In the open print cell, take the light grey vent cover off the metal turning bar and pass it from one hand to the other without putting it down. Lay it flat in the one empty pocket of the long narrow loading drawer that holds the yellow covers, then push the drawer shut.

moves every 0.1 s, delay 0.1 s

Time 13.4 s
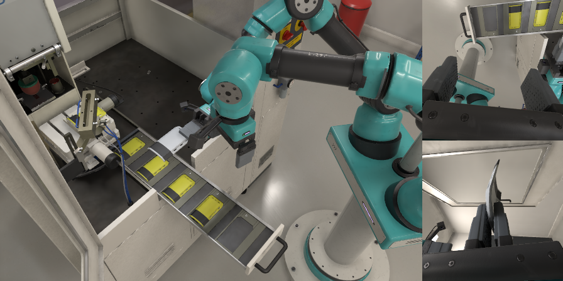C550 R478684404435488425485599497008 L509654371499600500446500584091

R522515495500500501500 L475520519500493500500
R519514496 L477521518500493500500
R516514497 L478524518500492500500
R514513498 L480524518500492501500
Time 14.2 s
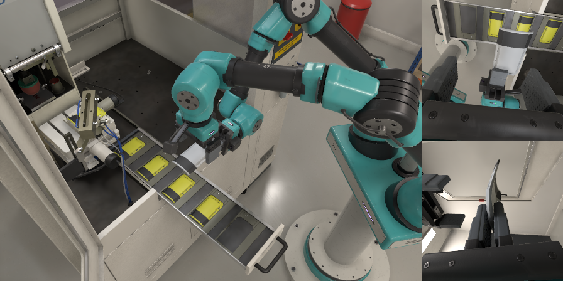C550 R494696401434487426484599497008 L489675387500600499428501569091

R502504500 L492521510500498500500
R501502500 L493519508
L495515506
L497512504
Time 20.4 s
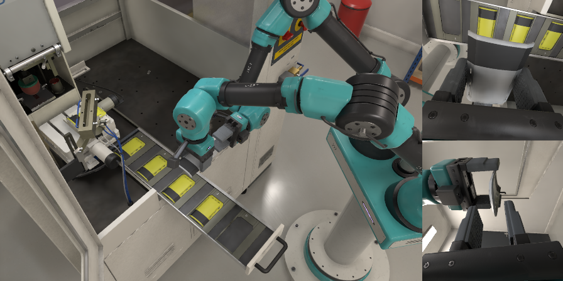C550 R502699412435487425484599497033 L487700396498600500425498566065

R503499528504505496500
R500497529504507495500
R498495528504508494500
R497493527505508494500
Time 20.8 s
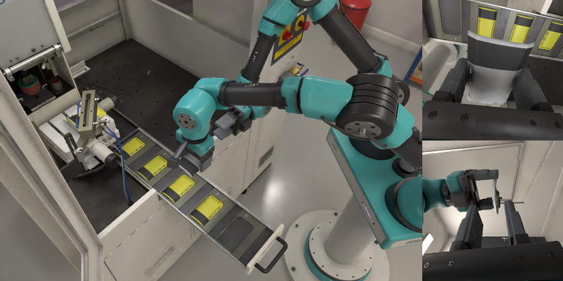C550 R503698424429494430489599502033 L487700396498600500425498566065

R496490526505508493500
R493488525505508493500
R492485523505508494500
R492483521505507494500
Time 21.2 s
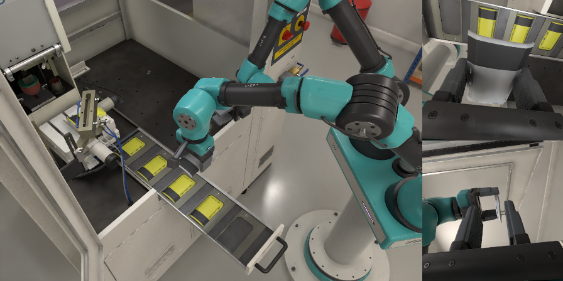C550 R501694435421506439500600510033 L487700396498600500425498566065

R493482518504507494500
R493482515504507494500
R493483512504506495500
R494485509504505496500
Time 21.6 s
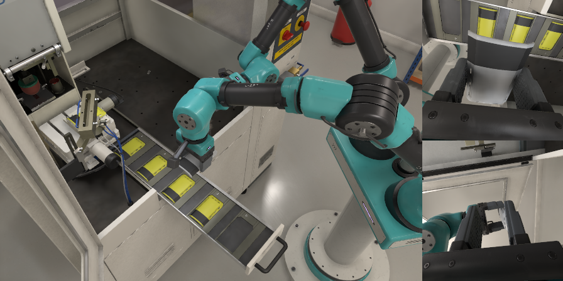C550 R497687443416517448510598516033 L487700396498600500425499566065

R495487507503505497500
R497489505502504497500
R498492503501502498500
R498495502501501499500
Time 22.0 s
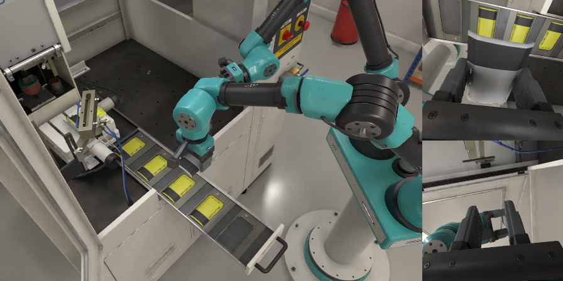C550 R495681446414523455516597519033 L487700396498600500425499566065

R498498501501501499500
hold
hold
hold
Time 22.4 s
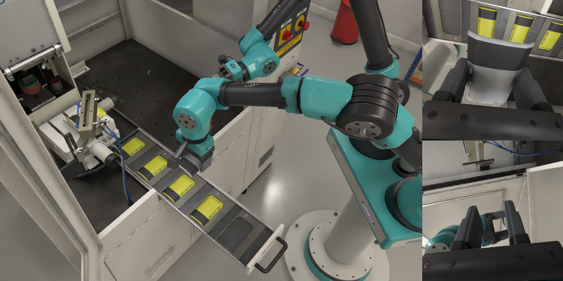C550 R494680447414525456518596520033 L487700396498600500425499566065

L501501499
L503502498
L505504497
L506506496
L509509494
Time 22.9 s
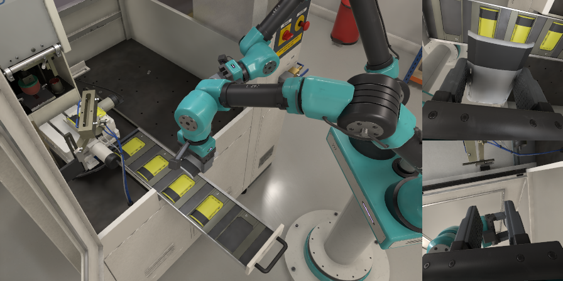C550 R495680447414525456518596520033 L488701396498600500425499566065

L512511492
L514515491
L515518491
L516521489
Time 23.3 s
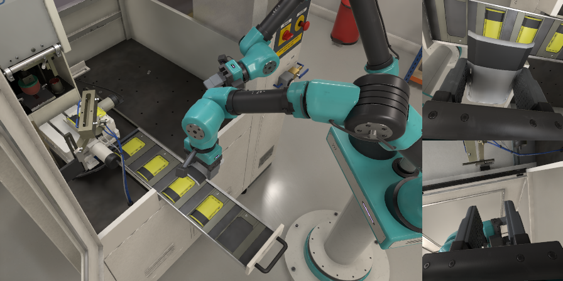C550 R495680447414525456518596520033 L493706392498600500425498566065

L518524487499500500500
L518526488
L517527489
L516527489
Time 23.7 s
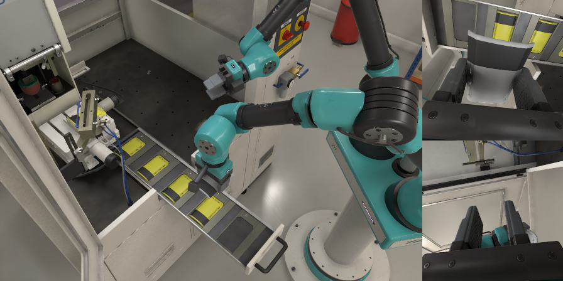C550 R495680447414525456518596520033 L500716388498600499425499566065

L516527489
L515528490500500499500
L513529491
L512529491
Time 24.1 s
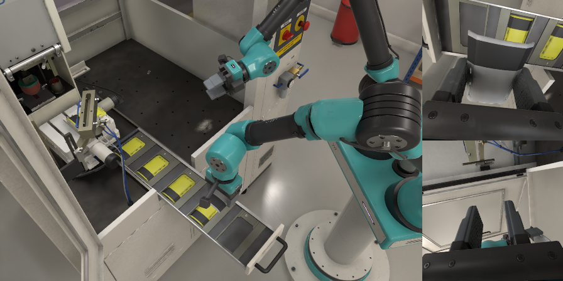C550 R495680447414525456518596520033 L507728383499600499425499566065

L513530492
L512531492
L511532493
L509531494500499500500
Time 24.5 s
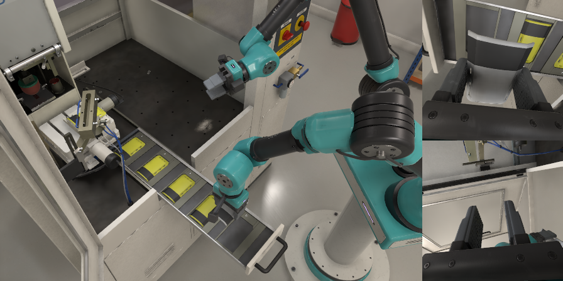C550 R495680447414525456518596520033 L512741379499600499425500566065

L508530494
L507528494
L506526495
L504524496
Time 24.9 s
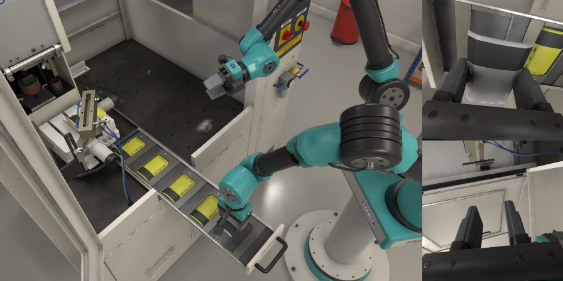C550 R495680447414525456518596520033 L516753377499600499424500565065

L504524498
L503521498
L502520498
L501517499
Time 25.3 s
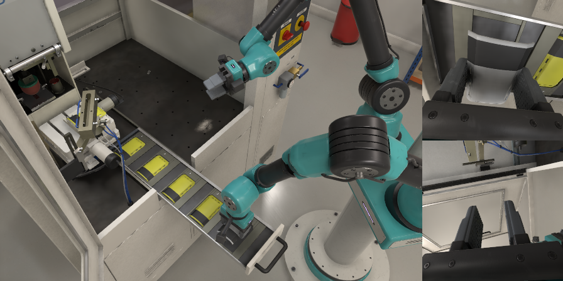C550 R494680447414525456518596520033 L517765376499600499424500565065

L501514500
L501512499
L501510499
L501509500
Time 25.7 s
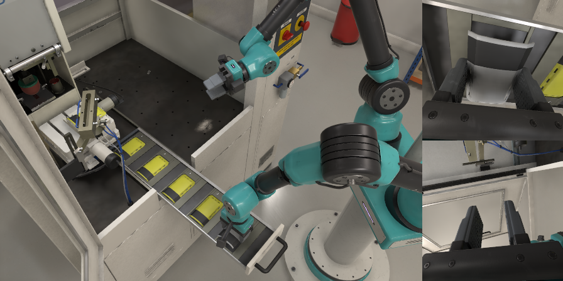C550 R495680447414525456518596520033 L518771375499600499424500565065

L500507500
L500504500
L500502500
hold
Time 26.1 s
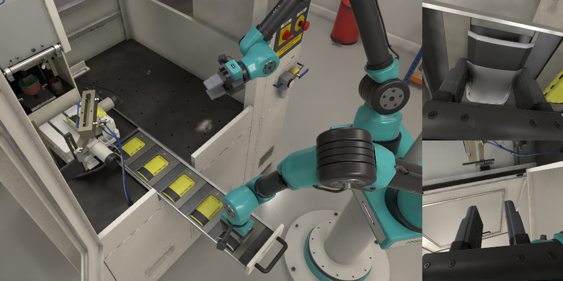C550 R494680447414525456518596520033 L518774375499600499424500565065

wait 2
L500500500
L500501501
L500503501
L500503501500501500500
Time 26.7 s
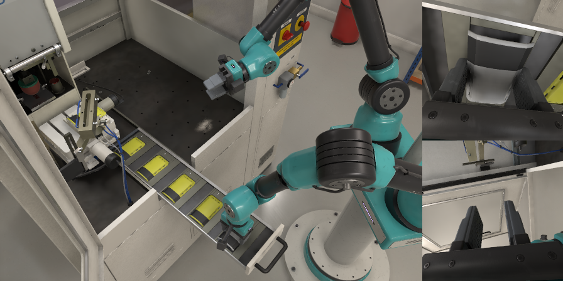C550 R495680447414525456518596520033 L518775375499600499424500565065

L500503501
hold
L500502500
L500502500
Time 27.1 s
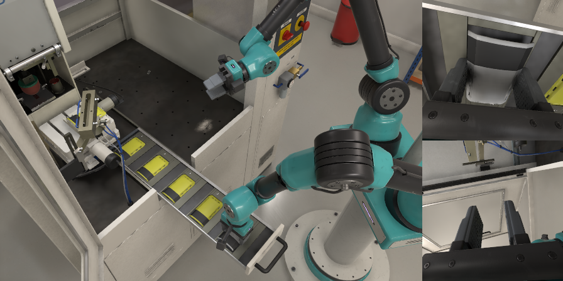C550 R495680447414525456518596520033 L518776376499600499425500566065

hold
L500501500
L500501500
hold
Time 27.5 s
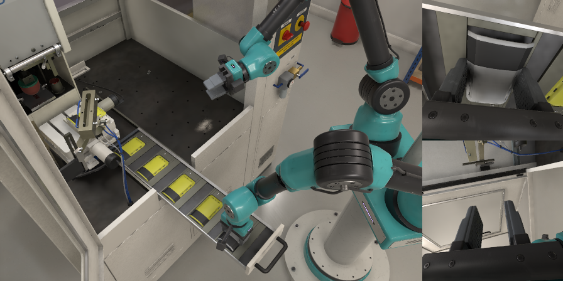C550 R495680447414525456518596520033 L518777376499600499425500566065

hold
L500500500500500500514
L500500500500500500508
hold
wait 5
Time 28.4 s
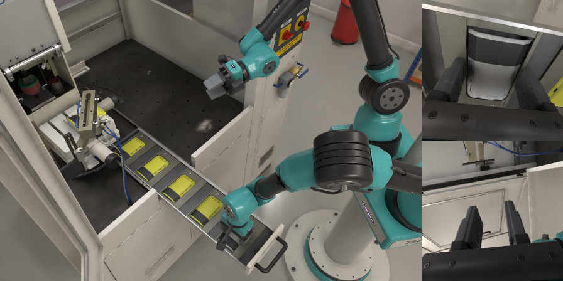C550 R495680447414525456518596520033 L518777376499600499425500566073

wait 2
L500499500
L500497500
L500494500
L501491500
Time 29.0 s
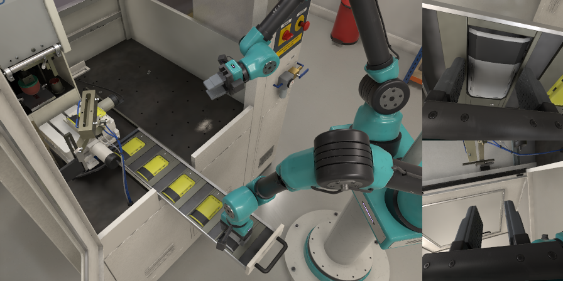C550 R495680447414525456518596520033 L518776376499600499425500566073

L502487498
L503484497500500500495
L506482496
L508480494500500499495
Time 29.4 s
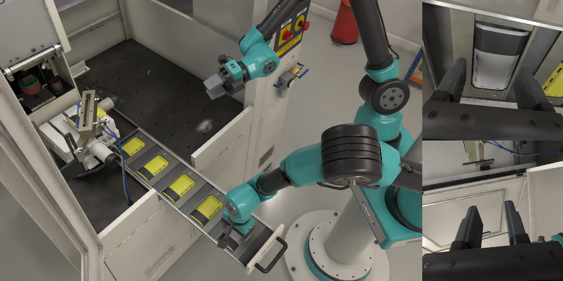C550 R494680447414525456518596520033 L519770375499600499425500566068

L512479491
L515480489500500500495
L518483487
L519486486499500500495
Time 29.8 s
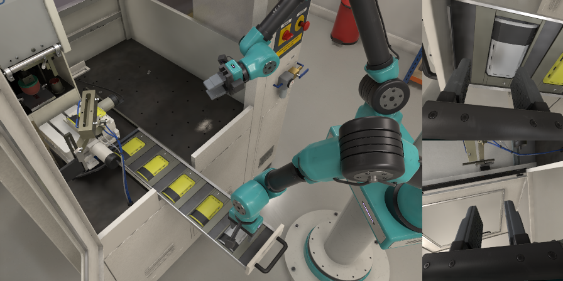C550 R495680447414525456518596520033 L525761371499600499425500566058

L521488485
L521490485500500499495
L522493484
L523496483500500500495
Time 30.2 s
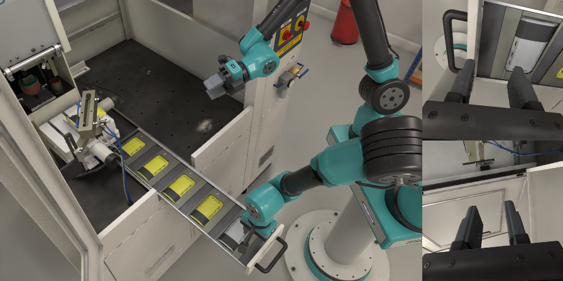C550 R495680447414525456518596520033 L534756364500600499425500566048

L524499483
L523501484500500500495
L522505484
L522508483500500499495
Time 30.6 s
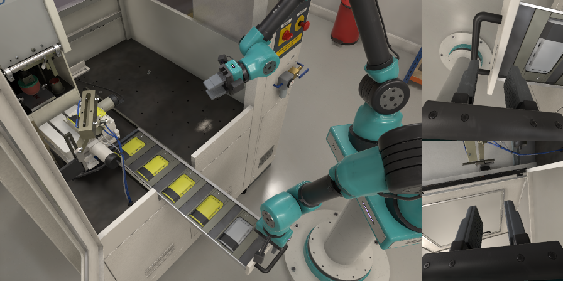C550 R495680447414525456518596520033 L544756357499600499425500566038

L521512485
L519516486500500500495
L516520489
L513521492500500500495
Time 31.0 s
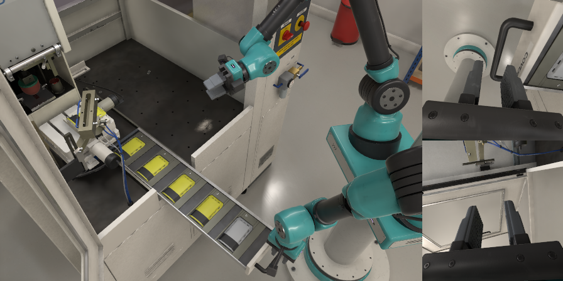C550 R495680447414525456518596520033 L552762351500600499425501566028

L509521494
L506521496501500500495
L503520499
L501517500500499500495
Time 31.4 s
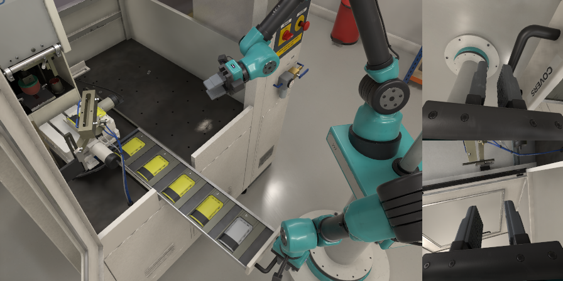C550 R495680447414525456518596520033 L556771349500600499425501566018

L500515500
L500513500500500500496
L500510501
L499507501500500500497
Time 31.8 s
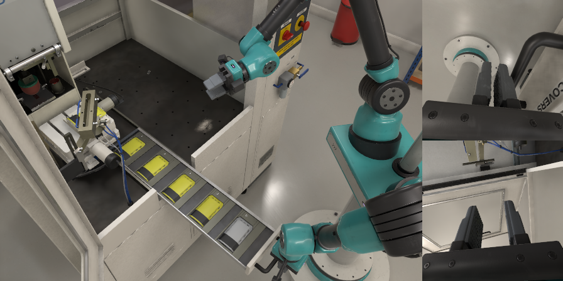C550 R495680447414525456518596520033 L556777349500600499425501566009

L499505500
L500503500
L500501500500500500497
hold
